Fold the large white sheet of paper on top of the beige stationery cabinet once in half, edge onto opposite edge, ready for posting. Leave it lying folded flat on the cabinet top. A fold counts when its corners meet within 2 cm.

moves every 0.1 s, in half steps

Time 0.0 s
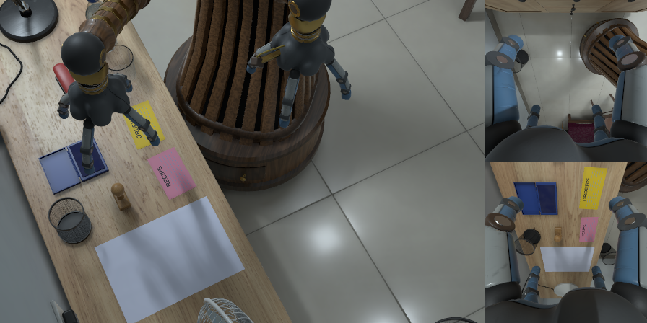C564 R427846438500600500595500469195t500390679i609500679m500609679r391500679e448810535 L534835462500600500405500531196t500610679i610500679m500390679r390500679e480790547

R501498502 L501500502t500499500i503500499m500502500r497500499
Lt500495501i514500493m500509502r486500493
Lt500472508i515500493m500518505r485500493
Lt500472507i514500492m500518504r486500492
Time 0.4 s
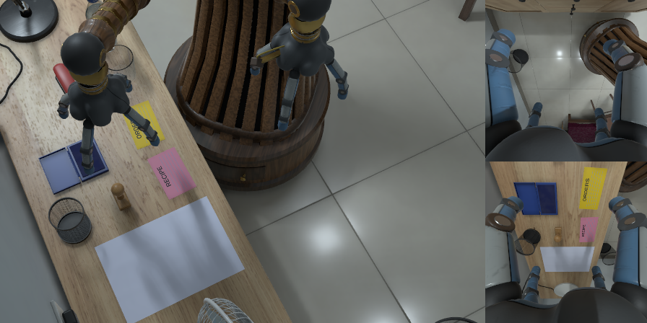C564 R427846438500600500595500469195t500390679i609500679m500609679r391500679e447810535 L533835462500600500405500531171t500593684i623500673m500402682r377500673e480790547

Lt500472505i512500492m500518503r488500492
Lt500471502i511500492m500518502r489500492
Lt500471501i512500492m500518502r488500492
Lt500471498i509500493m500518500r491500493
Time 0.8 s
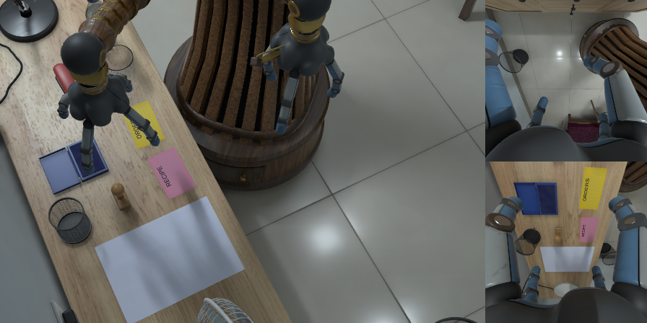C564 R427846438500600500595500469195t500390679i609500679m500609679r391500679e447810534 L533835462500600500405500531112t500556688i636500664m500424685r364500664e480790547

Lt500472496m500518500
Lt500473493m500517499
Lt500480493m500514499
Lm500514499
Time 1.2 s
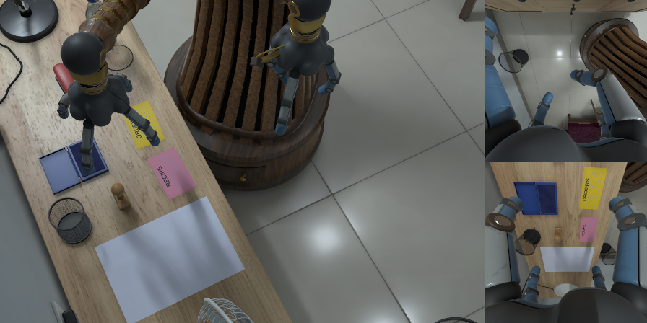C564 R427846438500600500595500469195t500390679i609500679m500609679r391500679e447810534 L533835462500600500405500531061t500524680i639500661m500444684r361500661e480790547

Lt500496498m500512499
Lm500512500
Lm500512499
Lm500512498
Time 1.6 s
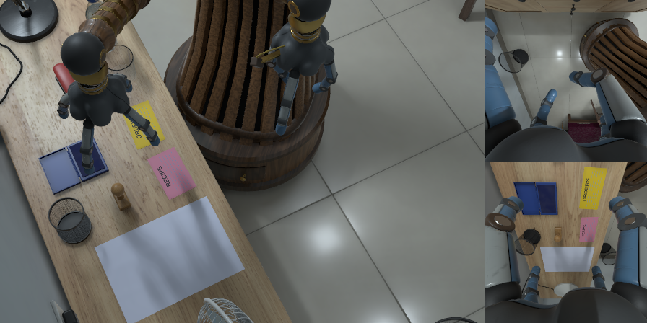C564 R427846438500600500595500469195t500390679i609500679m500609679r391500679e447810534 L533835462500600500405500531044t500522679i639500661m500459683r361500661e480790547

L504498503m500513498
L504498505m500512497
L502498504m500512497
Lm500509497
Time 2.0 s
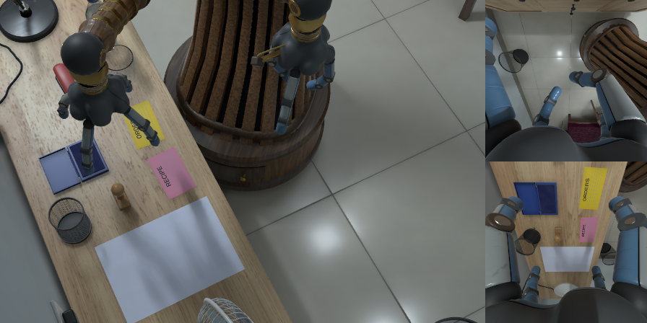C564 R427846438500600500595500469195t500390679i609500679m500609679r391500679e447810534 L534834462500600500405500531030t500522679i639500661m500473680r361500661e480790547

hold
R504500498498498501500t500503500i497500500m500497500r503500500
R512500488496492502500t500509500i491500500m500491500r509500500
R521502474493484503500t500512500i488500500m500488500r512500500 Lm500501500
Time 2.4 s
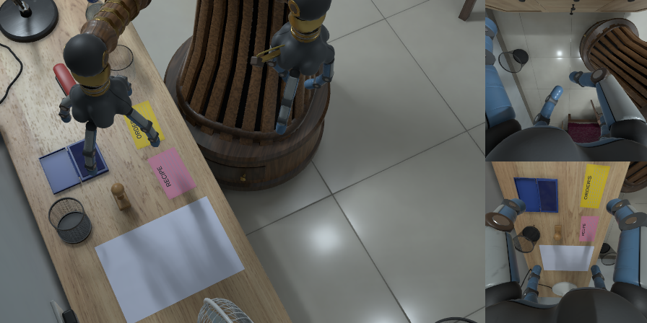C564 R429847436499600498596500473186t500397679i603500679m500603679r397500679e448810534 L534834462500600500405500531026t500522679i639500661m500477679r361500661e480790547

R531506459488474508500t500510500i489500500m500489500r511500500
R534506455486472509500t500507500i489500500m500489500r511500500
R523502474491482504500t500505500i489500500m500489500r511500500
R507500492t500505500i489500500m500489500r511500500
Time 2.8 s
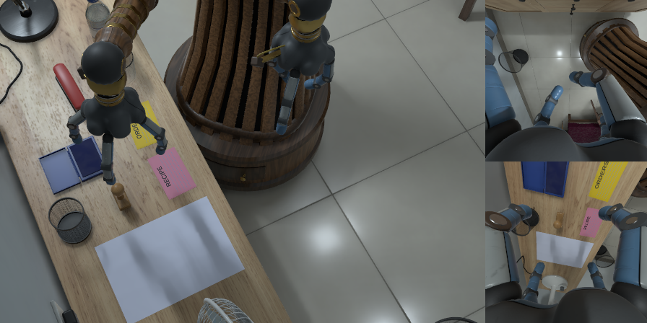C564 R434848428496600492599503489161t500407679i589500679m500589679r411500679e449809533 L534835462500600500405500531025t500522679i639500661m500478679r361500661e480790547

Rt500506500i489500500m500489500r511500500
Rt500508500i489500500m500489500r511500500
Rt500508500i489500500m500489500r511500500
Rt500509500i489500500m500489500r511500500
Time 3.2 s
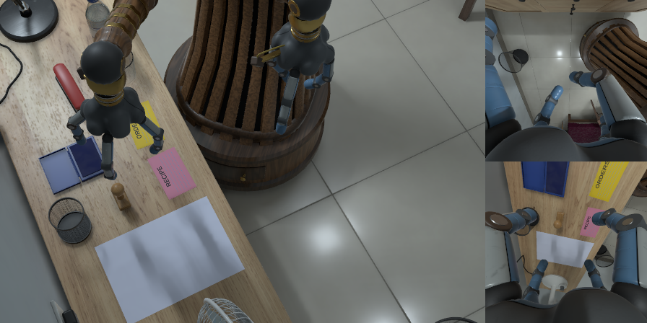C564 R434848428496600491599503488139t500417679i575500679m500575679r425500679e449810533 L534834462500600500405500531025t500522679i639500661m500478679r361500661e480790547

R502496504t500509500i489500500m500489500r511500500
Rt500509500i488500500m500488500r512500500
Rt500509500i488500500m500488500r512500500
Rt500509500i488500500m500488500r512500500
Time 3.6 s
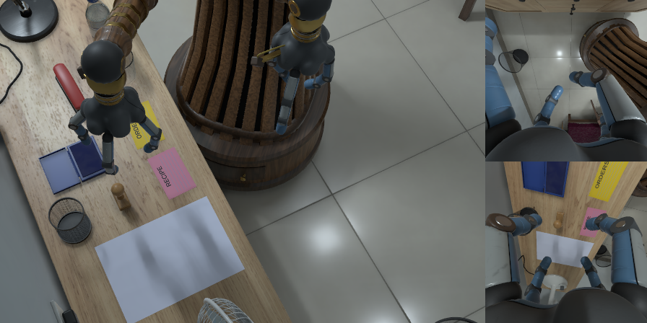C564 R434848428496600491599503488113t500428679i561500679m500561679r439500679e449810533 L534834462500600500405500531025t500522679i639500661m500478679r361500661e480790547

Rt500511500i487500500m500487500r513500500
Rt500512500i487500500m500487500r513500500
Rt500512500i487500500m500487500r513500500
R503498501t500513500i487500500m500487500r513500500
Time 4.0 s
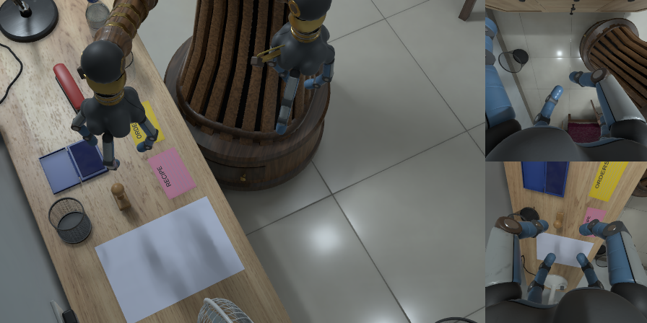C564 R434848428496600491599503488083t500443679i546500679m500546679r454500679e449810533 L534834462500600500405500531025t500522679i639500661m500478679r361500661e480790547

R507496497t500513499i487500499m500487499r513500499e493498495
R513492490497496499500t500513499i487500499m500487499r513500499
R516488482496494500500t500513500i487500500m500487500r513500500
R521484474494494501500t500512500i488500500m500488500r512500500
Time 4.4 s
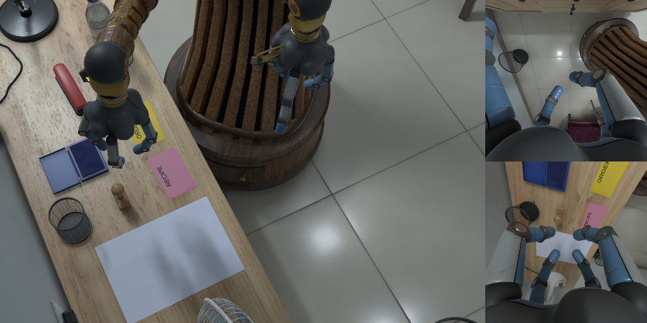C564 R437846425496599489600503491051t500460679i531500679m500531679r469500679e448809532 L534834462500600500405500531025t500522679i639500661m500478679r361500661e480790547

R527482469491492500500t500512500i495500500m500495500r505500500e495492485
R534478464488490499500t500512500i495500500m500495500r505500500e490490483
R536474459487488500500t500509500i499500500m500499500r501500500e492488479
R542470453487486500500t500505497i487500495m500487495r513500495e495486476
